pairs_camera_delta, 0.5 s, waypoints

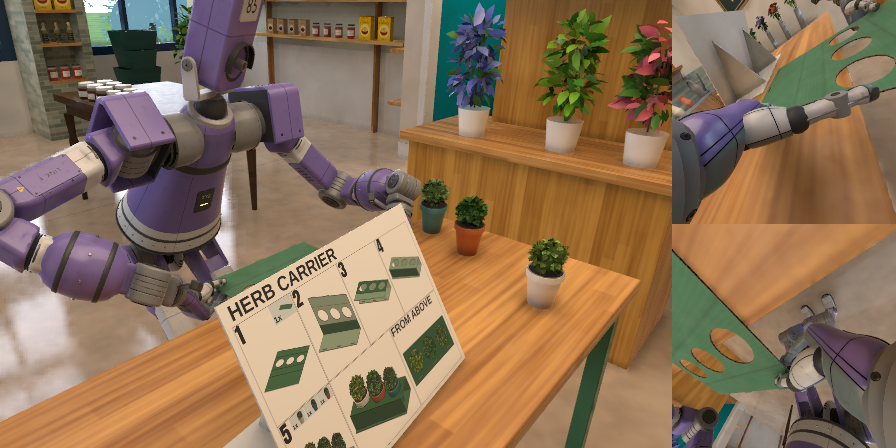R -255 141 1145, 40 -36 84, -1 92 40, 3, tips 15 38 125, 21 56 125, 4 56 125, -13 53 122. L 122 115 1251, -4 97 24, 26 -22 94, 96, tips 120 -12 54, 25 -135 107, 4 -141 113, -15 -131 111. Base. Camera 588, 1 -92 -40

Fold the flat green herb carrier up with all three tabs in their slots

R: position x=+1 y=-2 z=-2 rotation rx=+1.1 ry=-0.5 rz=+1.3 grip=-3 thumb thumb_x=+4 thumb_y=+36 thumb_z=-18 index index_x=-1 index_y=-19 index_z=-8 middle middle_x=+1 middle_y=-10 middle_z=-5 ring ring_x=+1 ring_y=-5 ring_z=-3 | L: position x=-1 y=+6 z=+4 rotation rx=+2.5 ry=+0.1 rz=+0.0 grip=-3 thumb thumb_x=+0 thumb_y=+0 thumb_z=+0 index index_x=-1 index_y=+3 index_z=+2 middle middle_x=-2 middle_y=+17 middle_z=+10 ring ring_x=-1 ring_y=-2 ring_z=-3 | base forward=+0 left=+0 turn_left=+0.0
